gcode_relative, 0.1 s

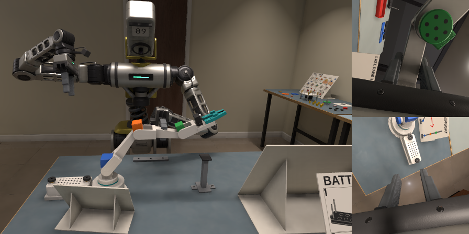R 356 -265 341, 43 13 -89, 90 -9 42, 35. L 505 77 227, 100 0 -1, 1 9 100, 30. Base. Camera 1268 3 513, -95 14 -28, 14 99 4

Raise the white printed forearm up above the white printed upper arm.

T2 G91 G1 X0.1 Y-4.3 Z7.7 A3.7 B-0.1 C0.2 S0.1
